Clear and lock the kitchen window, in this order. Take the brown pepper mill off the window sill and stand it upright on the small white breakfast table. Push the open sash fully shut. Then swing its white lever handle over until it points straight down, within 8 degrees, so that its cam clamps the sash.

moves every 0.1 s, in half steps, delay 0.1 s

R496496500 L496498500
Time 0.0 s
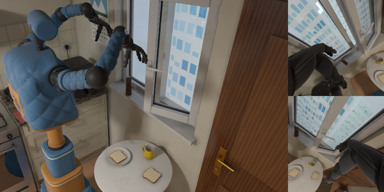C533 R492650562500600500575500566096t517487622i529606624m506607625r482607621e456625473 L441644638500600500425500434096t517513622i529394624m506393625r482393621e365619671

R496500500 L496502500
R494510500e496504502 L494510500e512528503
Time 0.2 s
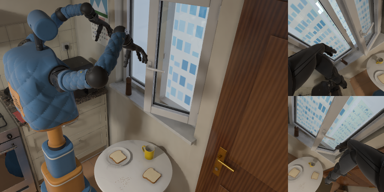C533 R492650562500600500575500566096t517487622i529606624m506607625r482607621e456626473 L441644637500600500425500434096t517513622i529394624m506393625r482393621e365619671

R494522500e492514501 L494522502e518552505
R496532502e492526501 L496534502e518562503
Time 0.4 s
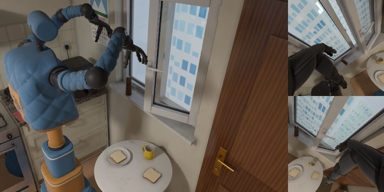C533 R492653562500600500575500566096t517487622i529606624m506607625r482607621e455627473 L441647637500600500425500434096t517513622i529394623m506393625r482393621e367624672

R496542502e494534502 L496542500e516564503
R496550500e496540498 L496552500e516570505
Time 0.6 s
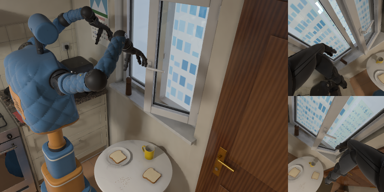C533 R492659562500600500575500566096t517487622i529606624m506607625r482607621e454631472 L441653638500600500425500434096t517513622i529394623m506393625r482393621e369632672

R496546500e498538500 L496546500e512562503
R496542500e498538500 L496542500e510556501
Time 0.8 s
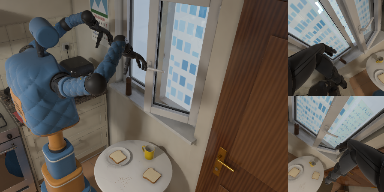C533 R492664562500600500575500566096t517487622i529606624m506607625r482607621e454636472 L441658638500600500425500434096t517513622i529394623m506393625r482393621e370639672

R494538500e498536502 L494540500e510556501
R494536500e498536502 L494538500e510554501
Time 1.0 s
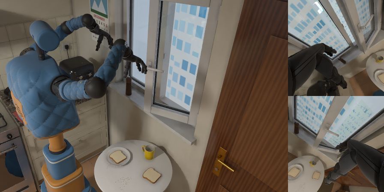C533 R492668562500600500575500566096t517487622i529606624m506607625r482607621e454640472 L441662638500600500425500434096t517513622i529394624m506393625r482393621e371645673

R496534500e498534502 L496534500e508550499
R496538500e500536502 L496538500e508552501
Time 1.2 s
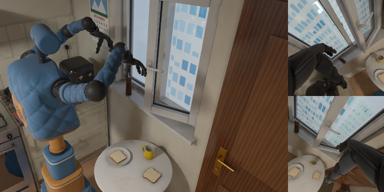C533 R492673562500600500575500566096t517487622i529606623m506607625r482607621e453644472 L441667637500600500425500434096t517513622i529394623m506393625r482393621e372650673

R496536500e500536502 L496538502e508550501
R496534500e500534502 L496534502e508548499
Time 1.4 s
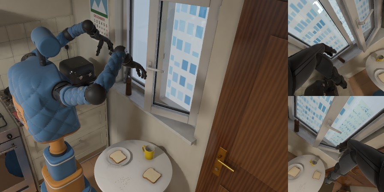C533 R492677562500600500575500566096t517487622i529606623m506607625r482607621e453648472 L441671638500600500425500434096t517513622i529394624m506393625r482393621e373656673

R496532502e498532502 L496534500e508548499
R494536502e498534502 L496538500e510552499
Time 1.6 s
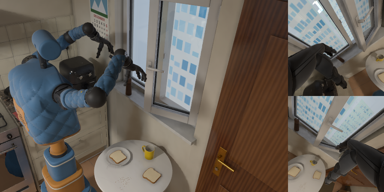C533 R492681562500600500575500566096t517487622i529606624m506607625r482607621e453652472 L441675638500600500425500434096t517513622i529394623m506393625r482393621e374661673

R494536500e500536502 L496536500e510552499
R496534500e500536502 L494534500e506546498
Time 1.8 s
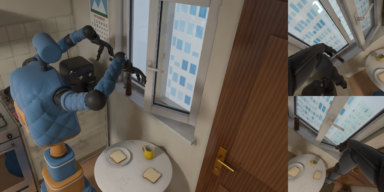C533 R492686562500600500575500566096t517487622i529606623m506607625r482607621e453656472 L441680638500600500425500434096t517513622i529394623m506393625r482393621e375667672

R496530500e498534504 L494530500e502538498
R496522500e496526504 L496522500e502528498
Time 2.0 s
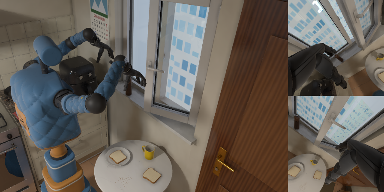C533 R492690562500600500575500566096t517487622i529606624m506607625r482607621e452660472 L441684638500600500425500434096t517513622i529394623m506393625r482393621e375672672

Re498512502 Le502514498
hold
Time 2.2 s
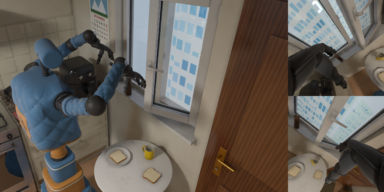C533 R492691562500600500575500566096t517487622i529606624m506607625r482607621e452662472 L441685638500600500425500434096t517513622i529394623m506393625r482393621e375673672

R494498500 L494498500
hold
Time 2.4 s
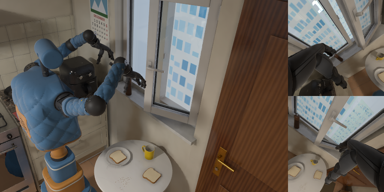C533 R492691562500600500575500566096t517487622i529606624m506607625r482607621e452662472 L441685637500600500425500434096t517513622i529394623m506393625r482393621e375673672

hold
R507516490498494494500t500501500i500499500m500499500r500499500
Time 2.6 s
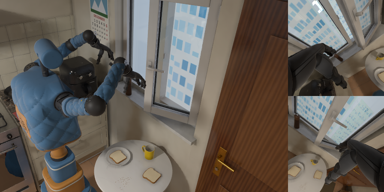C533 R492691562500600500575500566096t517487622i529606624m506607625r482607621e452662472 L441685637500600500425500434096t517513622i529394623m506393625r482393621e375673672

R517534481499488488500t500506502i499494501m500493500r501493500
R524550478499484482500t500511502i499492501m500488500r501488500
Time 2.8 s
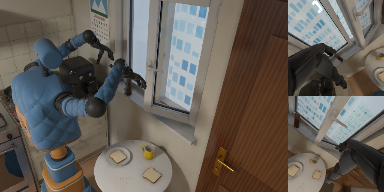C533 R494695560504600500572497569096t517489622i529604624m506605625r482605621e454668470 L441685638500600500425500434096t517513622i529394623m506393625r482393621e375673672

R523558480497482480500t500509501i499493501m500489500
R517552487497484482500i499494500m500495500r500495500
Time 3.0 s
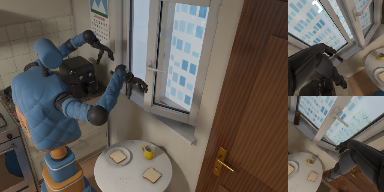C533 R498702557512599500567492574084t517497624i528598625m506596625r483596621e456678467 L441685637500600500425500434096t517513622i529394623m506393625r482393621e375673672

R510542497499486486500i500498500m500499500r500498500
R508538501499488488500t500508501i500494501m500497500
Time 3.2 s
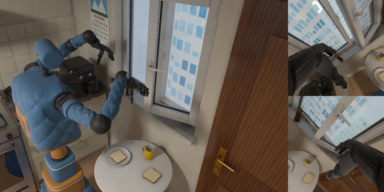C533 R500707557517598500562489578080t517498624i528595625m506595625r483595621e459688466 L441685637500600500425500434096t517513622i529394624m506393625r482393621e375673672

R508540501497488488500t500501500i500499500m500499500e540628525
R507556511497482482500e534646538
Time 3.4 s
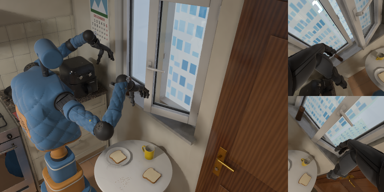C533 R502712558524597501556485582075t517502624i528593625m506593625r483594621e464702469 L441685638500600500425500434096t517513622i529394623m506393625r482393621e375673672

R506572524497478478500e512628531
R499576540496478476500
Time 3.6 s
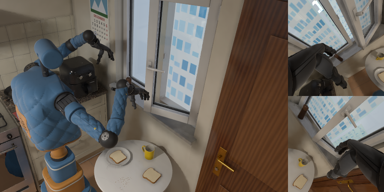C533 R503721561532595502547482586078t517500624i528594625m506594625r483594621e465717473 L441685638500600500425500434096t517513622i529394623m506393625r482393621e375673672

R492568556496476474500
R485562569498476474500e506536524
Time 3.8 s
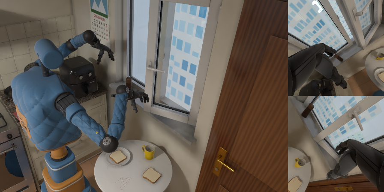C533 R503727566539592503539480590078t517499624i528594625m506594625r483594621e465721474 L441685637500600500425500434096t517513622i529394623m506393625r482393621e375673672

R483556579498476474500e515546543
R480546587498476476500e520556559
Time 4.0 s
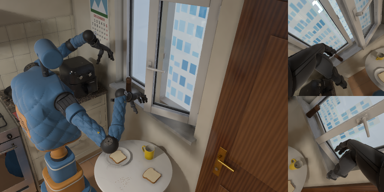C533 R502734574548588506529478593078t517499624i528594625m506594625r483594621e467726478 L441685637500600500425500434096t517513622i529394623m506393625r482393621e375673672

R478538593500476476500e517566573
R474532594500476476500e511570579
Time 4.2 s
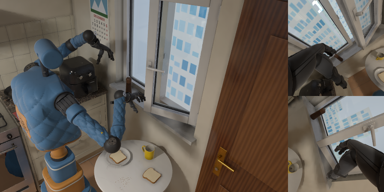C533 R500738585555583510518476595078t517499624i528594625m506594625r483594621e469734486 L441685638500600500425500434096t517513622i529394623m506393625r482393621e375673672

R468526594498476476500e509560581
R468522594498476476500
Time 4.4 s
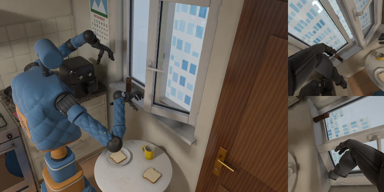C533 R498741596561578514507476597078t517499624i528594625m506594625r483594621e470740495 L441685638500600500425500434096t517513622i529394623m506393625r482393621e375673672

R468520596500478476500
R466518596499478478500
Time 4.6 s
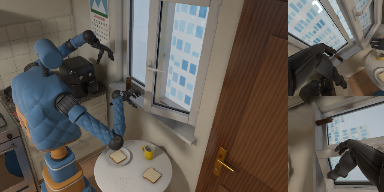C533 R494744609567571521494477597078t517499624i528594625m506594625r483594621e470745504 L441685638500600500425500434096t517513622i529394623m506393625r482393621e375673672

R464516594497478478500
R464512594497478478500
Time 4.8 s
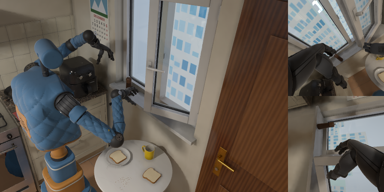C533 R491746617570567524487479597078t517499624i528594625m506594625r483594621e470749513 L441685638500600500425500434096t517513622i529394623m506393625r482393621e375673672

R462512594499478478500 L496498500
R460510592499478478500
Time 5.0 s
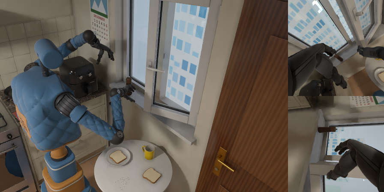C533 R487747631574559531475482595078t517499624i528594625m506594625r483594621e469751522 L441685638500600500425500434096t517513622i529394623m506393625r482393621e375673672

R460510592497478480500
R460510592497478480500
